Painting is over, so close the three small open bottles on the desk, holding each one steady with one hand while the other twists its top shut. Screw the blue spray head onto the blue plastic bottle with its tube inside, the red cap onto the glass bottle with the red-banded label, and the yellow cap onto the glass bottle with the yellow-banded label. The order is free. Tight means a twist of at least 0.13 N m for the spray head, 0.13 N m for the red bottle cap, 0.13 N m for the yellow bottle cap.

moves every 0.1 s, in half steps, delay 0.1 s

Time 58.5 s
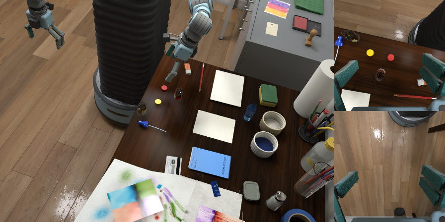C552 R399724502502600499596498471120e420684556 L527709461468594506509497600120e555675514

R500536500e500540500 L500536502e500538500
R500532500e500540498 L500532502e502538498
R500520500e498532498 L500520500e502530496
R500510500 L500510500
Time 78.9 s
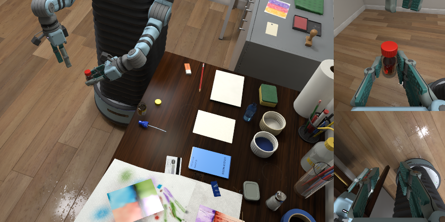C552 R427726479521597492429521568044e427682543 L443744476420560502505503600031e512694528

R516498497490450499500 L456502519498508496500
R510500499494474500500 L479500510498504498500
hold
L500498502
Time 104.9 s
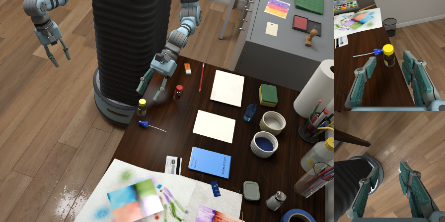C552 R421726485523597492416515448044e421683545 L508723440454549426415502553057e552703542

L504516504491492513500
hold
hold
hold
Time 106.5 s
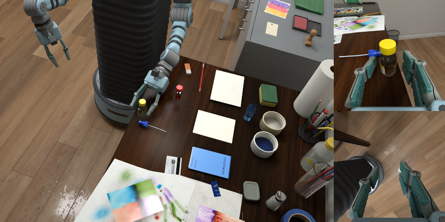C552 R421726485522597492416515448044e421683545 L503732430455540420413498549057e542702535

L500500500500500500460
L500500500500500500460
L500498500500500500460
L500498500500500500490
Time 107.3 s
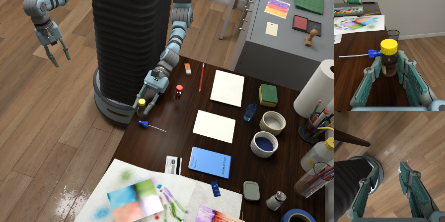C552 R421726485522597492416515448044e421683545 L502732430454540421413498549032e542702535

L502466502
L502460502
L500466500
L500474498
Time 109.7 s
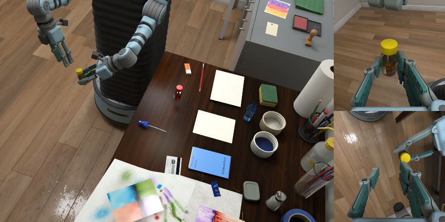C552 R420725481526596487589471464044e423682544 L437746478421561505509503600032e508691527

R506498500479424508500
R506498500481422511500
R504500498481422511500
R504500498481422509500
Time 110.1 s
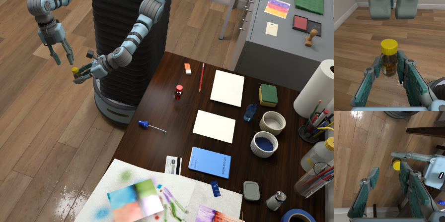C552 R421725480527596488594477525044e424682543 L435746478422562505510504599032e507691526

R506498498479422508500
R506498498479424508500
R506498500479422508500
R506498500481422509500
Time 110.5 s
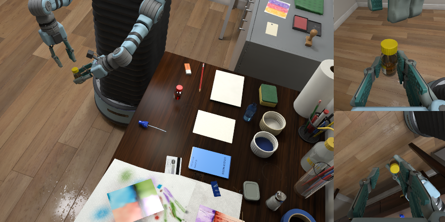C552 R423724478527596490564490576044e425681543 L435746478422562505510504599032e507691526

R506500502481422509500
R506502502481422509500
R506502500479420508500
R506502500481422509500
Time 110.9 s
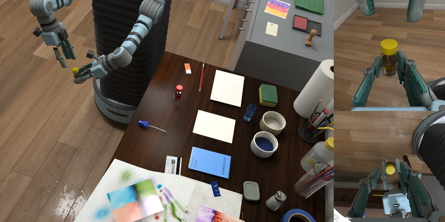C552 R425724477526596492509506599044e426681543 L435746478422562505510504599032e507691526

R506502504481422509500
R506502504481422507500
R506504502481422507500
R506504500481424507500
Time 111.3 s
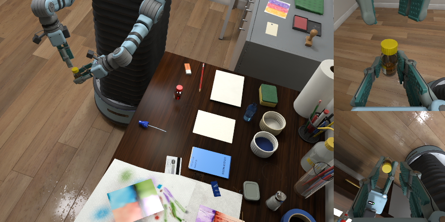C552 R428724478525597493451518585044e426681543 L435746478422562505510504599032e507691526

R506502500481426507500
R504502500484440505500
R504502500488454505500
R502500502494476504500
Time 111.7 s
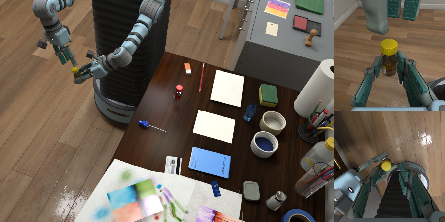C552 R430725479524597493415524548044e427682543 L435746478422562505510504599032e507691526

hold
R500500500
R500500500500500500500
hold
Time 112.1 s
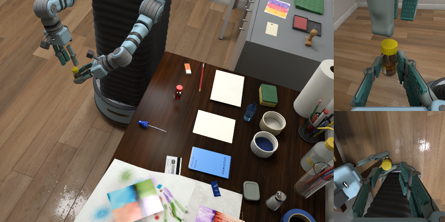C552 R430725479523597493412524541044e427682543 L435746478422562505510504599032e507691526

R502502500
R508514495
R513526491
R513530491500500500500
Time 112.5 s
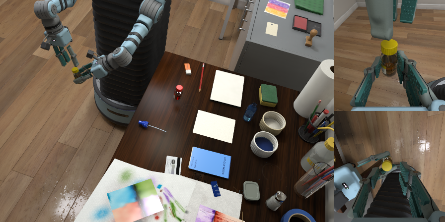C552 R432727479523597493412524541044e428681542 L435746478422562505510504599032e507691526

R510528495
R504516498
hold
R500500500
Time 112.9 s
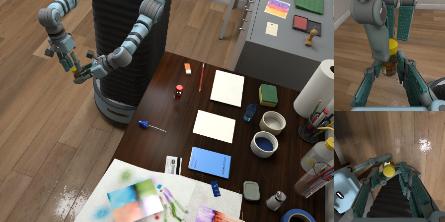C552 R433732478523597494412524541044e429681542 L435746478422562505510504599032e507691526

hold
hold
R500500500500500500460
R500500500500500500460
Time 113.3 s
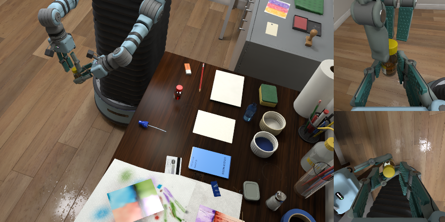C552 R433732478523597494412524541044e429681542 L435746478422562505510504599032e507691526

R500498502500500500460
R500498502500500500470
hold
L502500500
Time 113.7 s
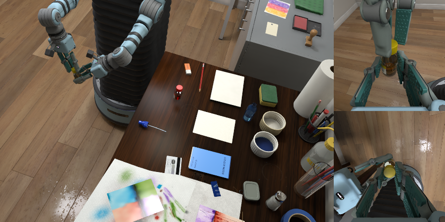C552 R434732478523597493412524541024e429681542 L435746479422562505510504599032e507691527

R500500500502508500500
R498500500512544497500
R498500500521582494500
R500500500525600492500
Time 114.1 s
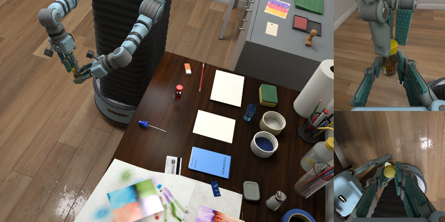C552 R433732477524597494425523562024e429681542 L435746479422562505510504599032e507691527

R500500500527604492500
R500502502527602492500
R500502502527604492500
R500502500527602492500
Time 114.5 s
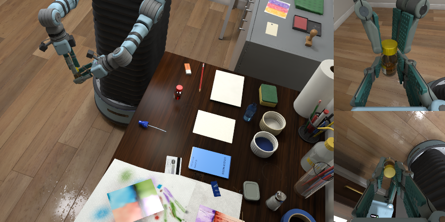C552 R431733476526596494493508599024e429681543 L435746479422562505510504599032e507691527

R500500500527602492500
R500500500527602492500
R502502500527604492500
R502502500527602492500
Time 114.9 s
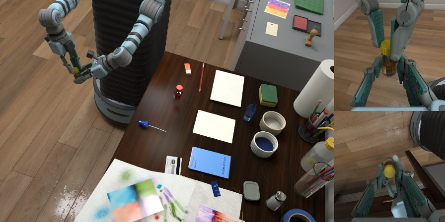C552 R430734477527596493566487574024e429681542 L435746479422562505510504599032e508691527

R502502500525602492500
R502502500527604492500
R502502498527606492500
R502502498525602492500
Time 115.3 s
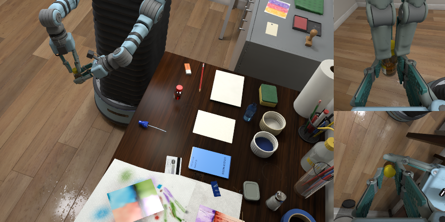C552 R429734479526596491596474503024e429681542 L436746478422562505510504599032e508691526

R500502500525604492500
R500502500525602492500
R500502500527604492500
R500502500527602492500
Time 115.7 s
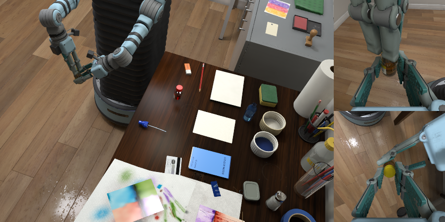C552 R430734481525596490566475429024e429681542 L435746478422562505510504599032e508691526

R500502500525602492500
R500502498525602492500
R500502498527604492500
R500502498527606492500
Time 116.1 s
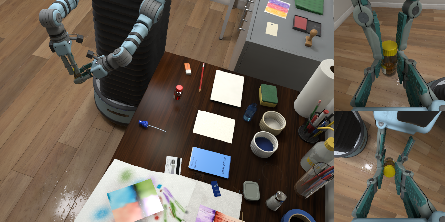C552 R432734481524597490494491401024e429681542 L435746478422562505510503599032e507691526

R500502498525604492500
R500502500525602492500
R500502500527602492500
R502502500527604492500
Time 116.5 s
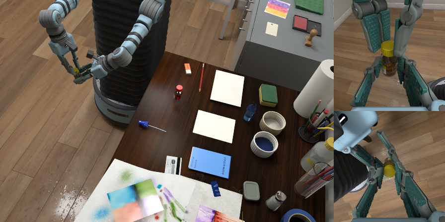C552 R434733480523597491425512435024e429681542 L435746478422562505510504599032e507691526

R500502500525596494500
R500502500514558495500
R500502500504520498500
hold
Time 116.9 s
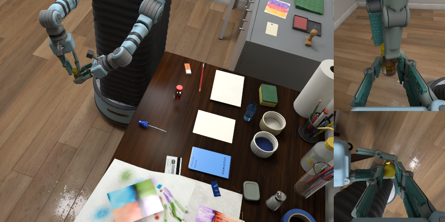C552 R434733479523597493403522486024e429681542 L435747478422562506510504599032e507691526

hold
R500500498500500500514
R500500498500500500511
hold
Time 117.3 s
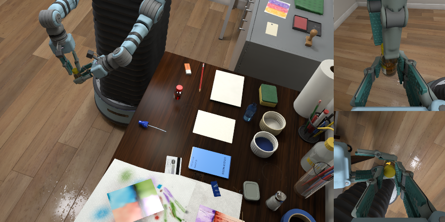C552 R434733479523597493403522487029e429681542 L435746478422562505510504599032e507691527

R500500500
R502500500498492502500
R502500500490460503500
R500500500481426507500
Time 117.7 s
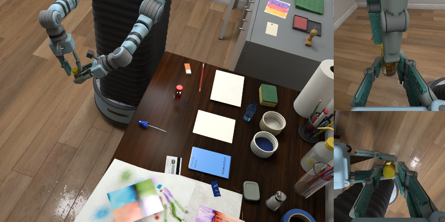C552 R434734479522597493404521481035e429681542 L435746479422562505510504599032e508691527

R498498502475408508500
R500498502475406508500
R500500500477408508500
R500500500477408508500
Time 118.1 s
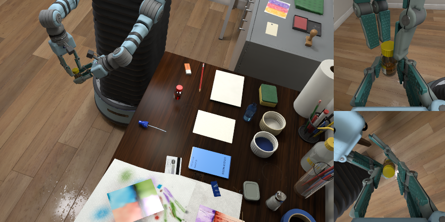C552 R433734481522597491438507422035e429681542 L435746478422562505510504599032e508691527

R500500500477406508500
R500500500477406508500
R500500502477408506500
R500500502477408506500
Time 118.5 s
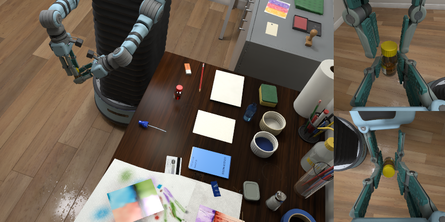C552 R432734481523597490504489401035e429681542 L435746478422562505510504599032e508691527

R500500500475406508500
R500500500475406508500
R502500502477406508500
R500500500479416508500
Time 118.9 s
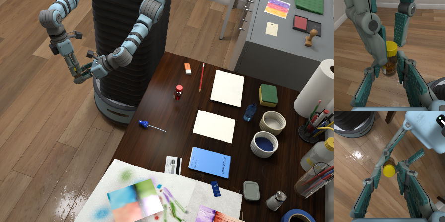C552 R430735481525596490568475431035e429681542 L435746478422562505510504599032e507691527

R500500500486446505500
hold
hold
hold
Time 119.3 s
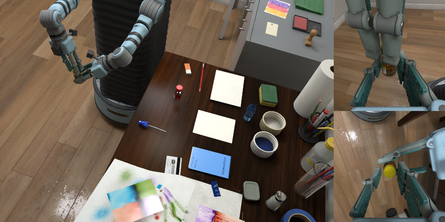C552 R429735480526596490587472459035e429681543 L435746478422562505510504599032e507691527

R500498500500500500465
hold
hold
R500500500
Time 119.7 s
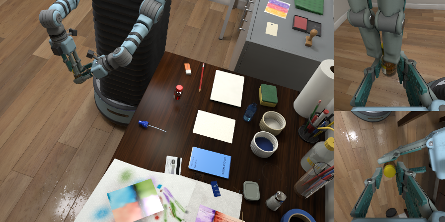C552 R429735480526596490587473459024e429681542 L435746478422562505510504599032e507691527

hold
hold
R500500500506520498500
R500500500514556495500
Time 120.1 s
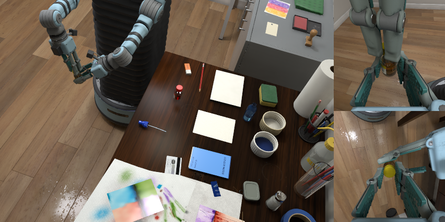C552 R429735480526596490586473458024e429681542 L435746478422562505510504599032e507691527

R500500500521582494500
R500500500523588492500
R500500500521580494500
R500500500514566495500
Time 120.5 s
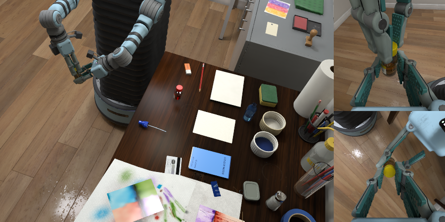C552 R430735481525596490546480413024e429681542 L435746478422562505510504599032e507691526

R500500500512558495500
R500500500512554495500
R500500500512552497500
R502500500512552497500
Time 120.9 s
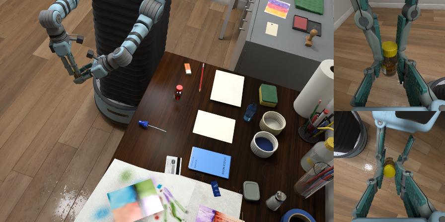C552 R432735481524597490503489401024e429681542 L435746478422562505510504599032e507691527

R502500500512552495500
R502500498512552495500
R500500498512554495500
R500500498512554497500
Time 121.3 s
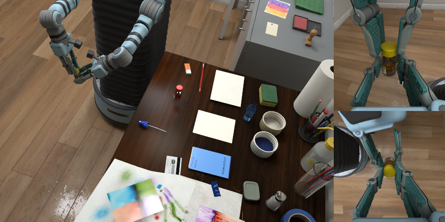C552 R433734481523597491464500407024e429681542 L436746478422562505510504599032e508691526

R500500500512552497500
R500500500512552495500
R500500500512552497500
R500500500514554497500 L500498500500500500500
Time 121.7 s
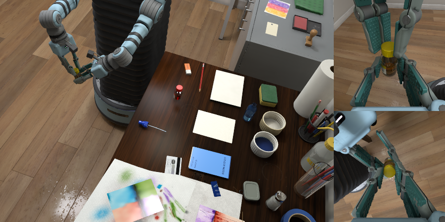C552 R434734481523597492431510429024e429681542 L436746478422562506510504599032e507691526

R500500500510542497500 L500500500
hold
R500500500500506500500
hold
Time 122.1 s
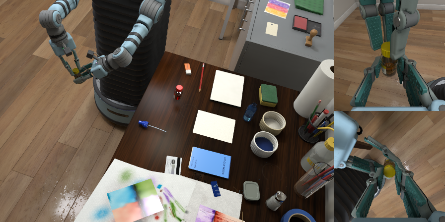C552 R434734480523597492417515447024e429681542 L435746478422562507511503599032e507690526

hold
R500500498500502500520 L500500500
hold
hold
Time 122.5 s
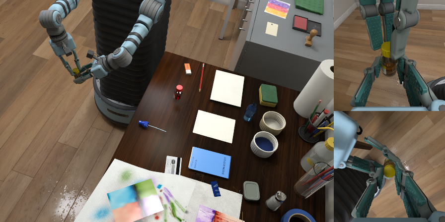C552 R434734480523597492417515447027e429681542 L435746478422562506511503599032e507691526

hold
R500500502
hold
R496490502
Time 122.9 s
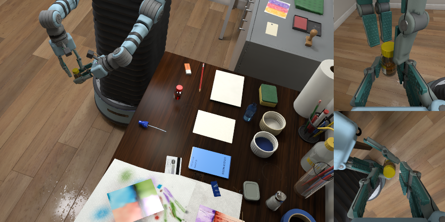C552 R434734480523597492416515448044e429681542 L435746479422562506510504599032e507691526

R490472503
R473464508
R451472516
R440484521502500500500 L510496499500498500500
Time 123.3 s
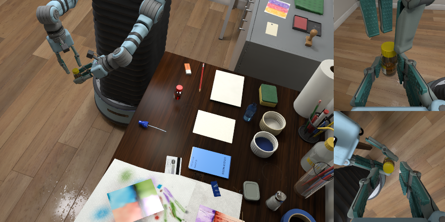C552 R430728481523597491416515448044e426682543 L436746478422562506510504599032e507691526

R444496520 L529492494502494502500
R463500513496478502500 L551488486502488504500
R488500505485438507500 L572484476502484506500
R500498500477412508500 L583476461502476506500
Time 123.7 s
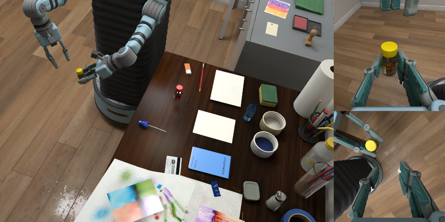C552 R420727485523597491423513437044e420682545 L443744476421561501503503600032e515697531

R502498498475402508500 L583462444500470506500
R500500500475402508500 L582452434498462506500
R500500500475404508500 L584452430498456506500
R500498500475404508500 L586452433497452508500
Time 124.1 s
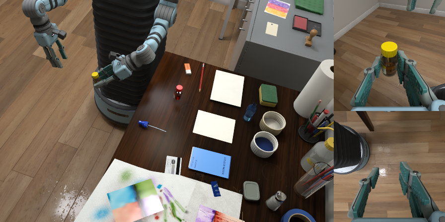C552 R418728486524597490485494401044e420682545 L462736464421558481478503598032e528701533

R502498500475402510500 L589454437495448510500
R502500500475402510500 L595458439493446511500
R502500500475402508500 L605464444493444511500
R500498500475404508500 L608470451493446513500
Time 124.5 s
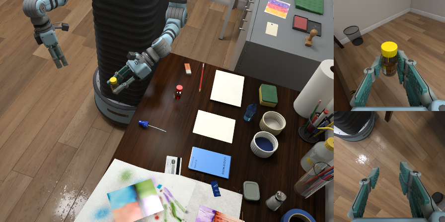C552 R417728485525596490556477420044e421682545 L482726450430552451444502583032e541703538

R500498500475402508500 L610474453491446517500
R500500502475406508500 L591492463491456515500
R500500500475402508500 L568516475493468509500
R498500500475404508500 L539534487496482506500
